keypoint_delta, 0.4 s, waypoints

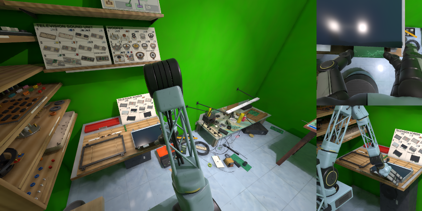R 31 786 635, -20 85 49, 92 -1 39, 83, tips 0 -55 176, 30 105 172, 0 51 178, -30 96 176. Base. Camera 838, 0 54 84, 100 0 0

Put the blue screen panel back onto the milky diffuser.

R499501500496501497508499502t500496500i500501500m500504501r500501499 B500500500
